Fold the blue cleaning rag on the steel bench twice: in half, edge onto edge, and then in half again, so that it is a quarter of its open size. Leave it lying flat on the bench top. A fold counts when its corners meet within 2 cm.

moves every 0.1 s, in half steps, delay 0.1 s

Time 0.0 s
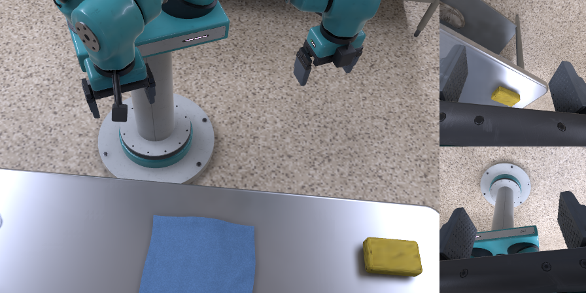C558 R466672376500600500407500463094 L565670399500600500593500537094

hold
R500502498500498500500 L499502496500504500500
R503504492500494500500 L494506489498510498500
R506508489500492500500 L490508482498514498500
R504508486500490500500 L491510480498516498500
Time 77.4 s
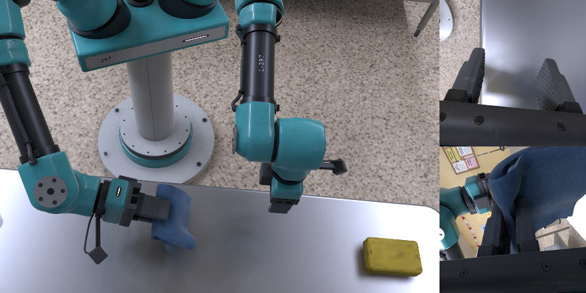C558 R490696331597524490477597503011 L544705346500600500494500400059

R520484503499500492500
R518486501499500494500
R516490500499500494500
R510496499
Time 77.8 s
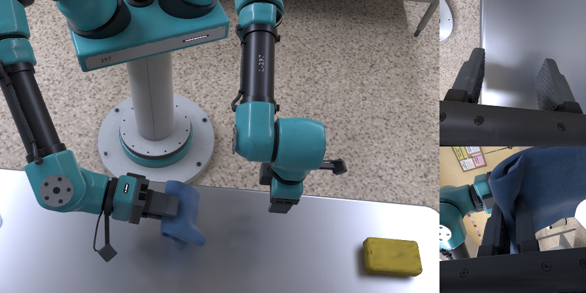C558 R494692331598519490481598502011 L544705346500600500494500400059

hold
R500498500
hold
hold
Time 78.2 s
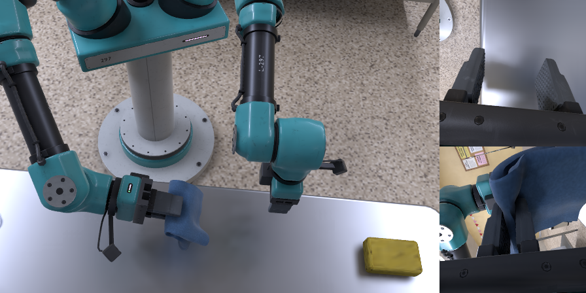C558 R496692331598517490483599502011 L544705346500600500494500400059

hold
hold
hold
hold
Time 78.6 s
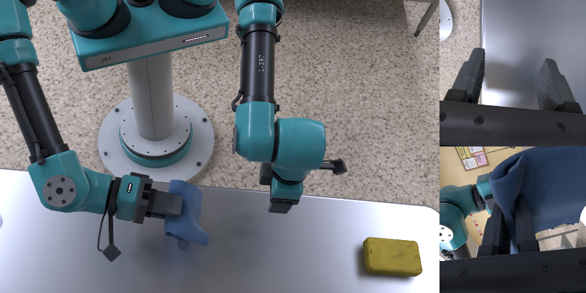C558 R496692331598517490483599502011 L544705346500600500494500400059

hold
hold
hold
hold
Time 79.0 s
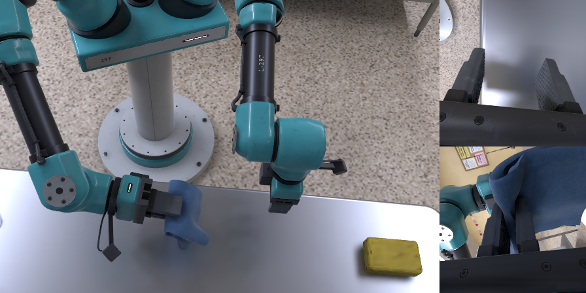C558 R496692331598517490483599502011 L544705346500600500494500400059

hold
hold
hold
hold
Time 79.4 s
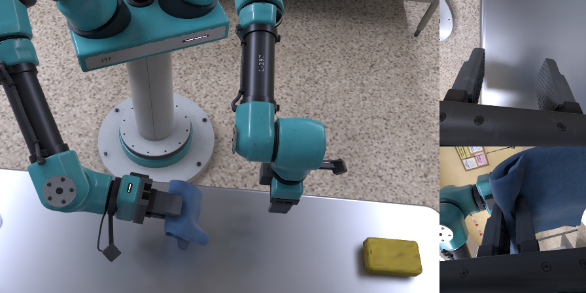C558 R496692331598517490483599502011 L544705346500600500494500400059

hold
hold
hold
R497500506499496504500
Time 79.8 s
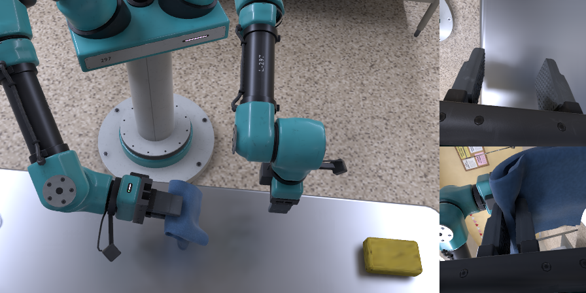C558 R496692331598517490483599502011 L544705346500600500494500400059

R496500512501492510500
R496498516500490512500
R496500516500490512500
R496502516500490512500
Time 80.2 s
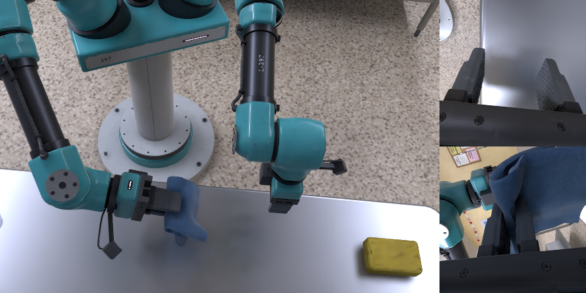C558 R495692333597523494477597501011 L544705346500600500494500400059

R495500518500488514500
R495498520500488514500
R493498519500486516500
R493500519500486516500
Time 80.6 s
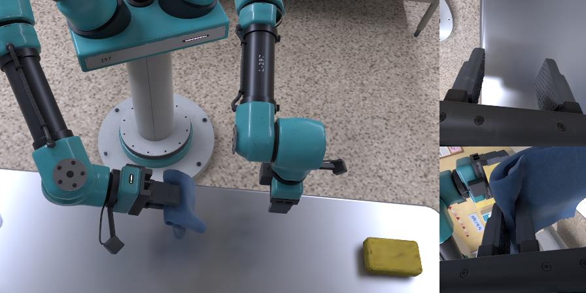C558 R494692337595532502468595499011 L544705346500600500494500400059

R493500523498486516500
R493500523497486518500
R493500523497484518500
R493500523497484518500
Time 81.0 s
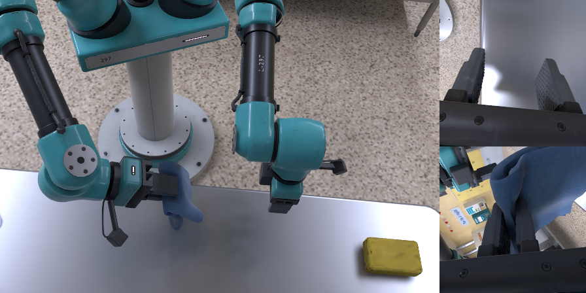C558 R492692342589543512457590494011 L544705346500600500494500400059

R491500523497484518500
R490500525495482518500
R490500525495480518500
R490500525495480520500
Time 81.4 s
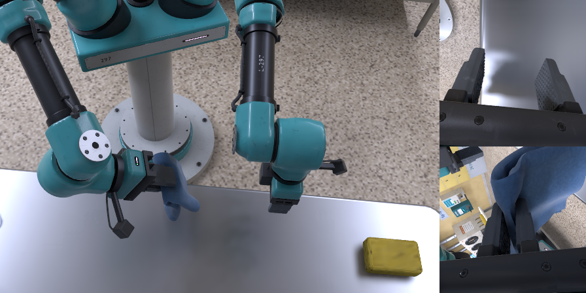C558 R490692347581555521447584486011 L544705346500600500494500400059

R492500527493480519500
R492500529491480517500
R490502529491480517500
R490500529491478519500
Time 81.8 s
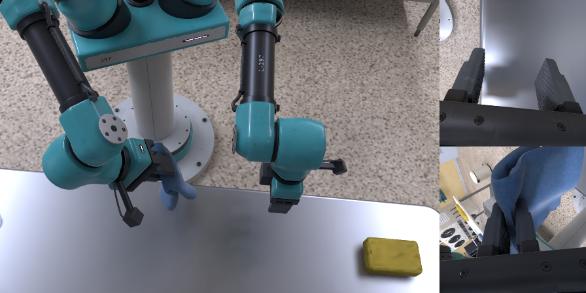C558 R488692353569566529440575474011 L544705346500600500494500400059

R490500529491476519500
R487502531489476519500
R487502532489476519500
R487502533488474516500
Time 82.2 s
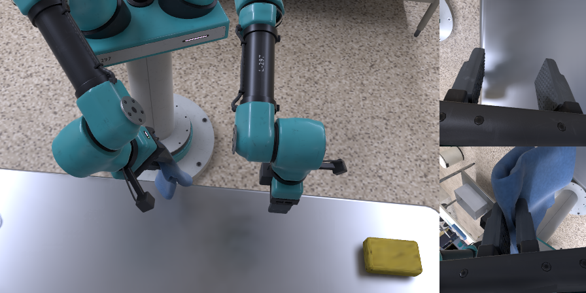C558 R486692359554576535436564458011 L544705346500600500494500400059

R487504533488474514500
R487506533488476514500
R489506533488474514500
R491504531488474512500
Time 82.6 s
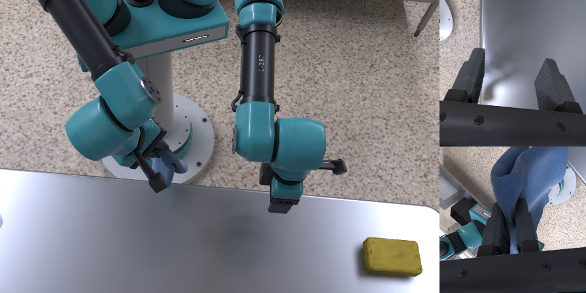C558 R483693366539585536438553442011 L544705346500600500494500400059

R492506529489476508500
R493512533489478506500
R493516535491478507500
R495522534493478507500
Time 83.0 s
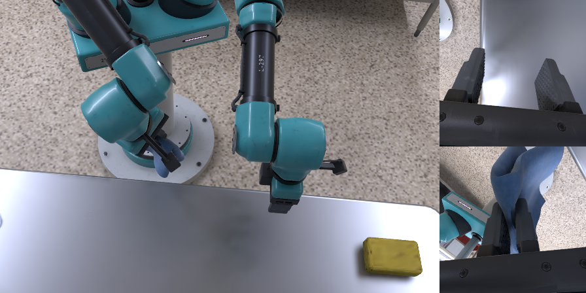C558 R481695373526590535447543427011 L544705346500600500494500400059

R494528529493478505500
R493534517496484501500
R495536503500490500500
R493538491504496499500
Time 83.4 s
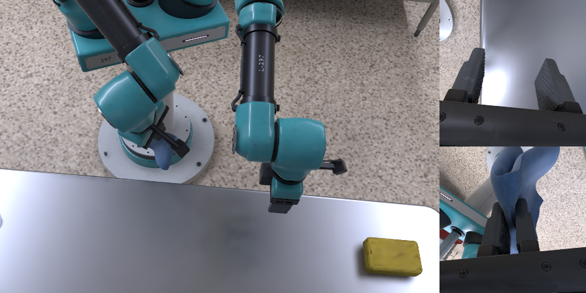C558 R480700379518592534457538418011 L544705346500600500494500400059

R492534485505498497500
R487524476507498495500
R486514470509498495500
R483508465511500495500
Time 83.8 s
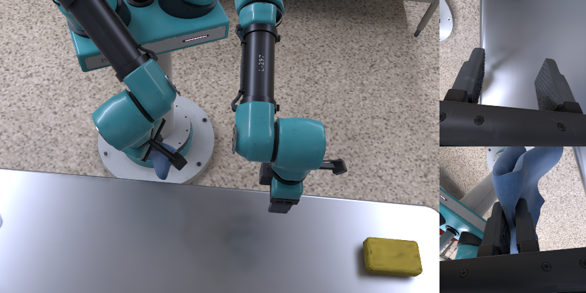C558 R478707376519591538460542419011 L544705346500600500494500400059

R483506463511500494500
R481504463511500494500
R483504465511500495500
R483502467511500495500
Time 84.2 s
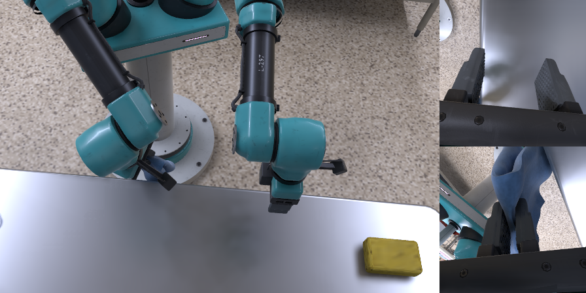C558 R474709368523587545462550422011 L544705346500600500494500400059

R482502469511500495500
R482502469511500494500
R486502470511500494500
R486502470509500495500
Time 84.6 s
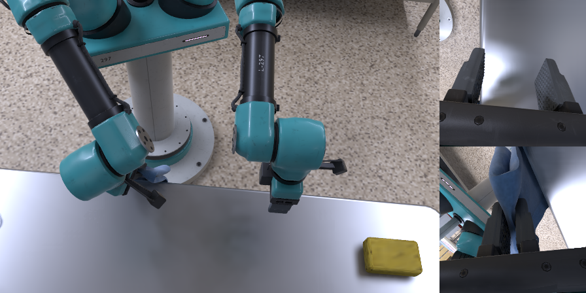C558 R471709361526582551463557427011 L544705346500600500494500400059

R488502472508500497500
R486504472508500497500
R486506472509500495500
R488506472507500495500
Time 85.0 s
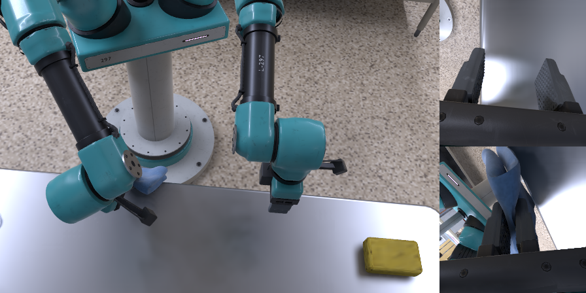C558 R468710355528578556465563431011 L544705346500600500494500400059

R488508474507500497500
R487508476507500497500
R489510478
R489508478504500499500
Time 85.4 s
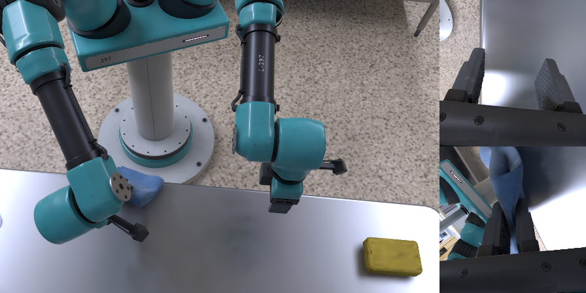C558 R465711349530574560467567434011 L544705346500600500494500400059

R487508478504500499500
R489508480504500499500
R490508482
R492508485502500498500
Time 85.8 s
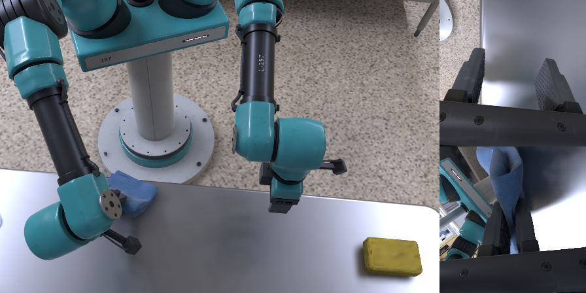C558 R462713344531572562468569436011 L544705346500600500494500400059

R490506482502500498500
R492506485502500498500
R494506487502500498500
R497504492
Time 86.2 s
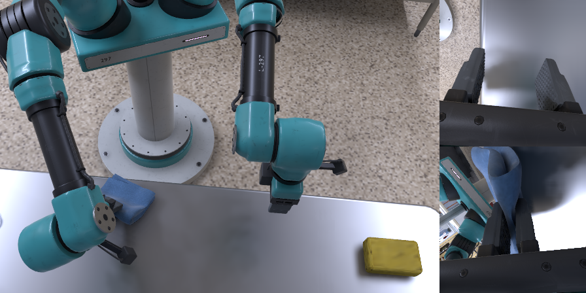C558 R460714341531571563468570436011 L544705346500600500494500400059

hold
hold
hold
R500494498496500501500
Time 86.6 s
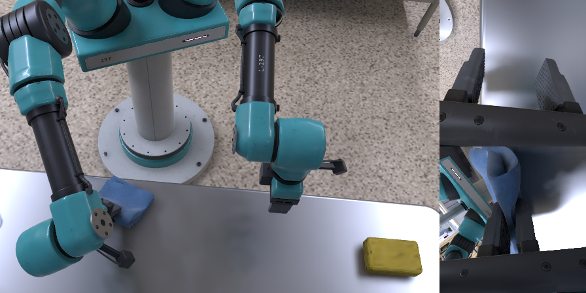C558 R460715340531571563468571437011 L544705346500600500494500400059

R501490494491500505500
R501484492489500506500
R501484490487500506500
R504480488483500508500
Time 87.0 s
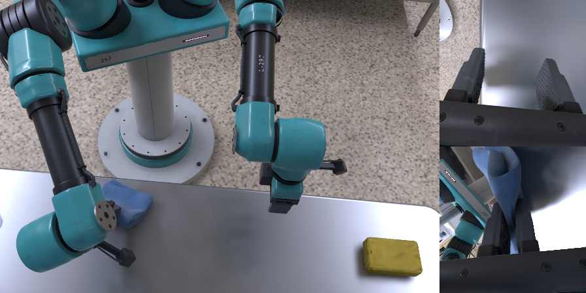C558 R460712338529576559466565432011 L544705346500600500494500400059

R502478486482500510500
R504478484480500509500
R505480482478500509500
R503476482476500511500
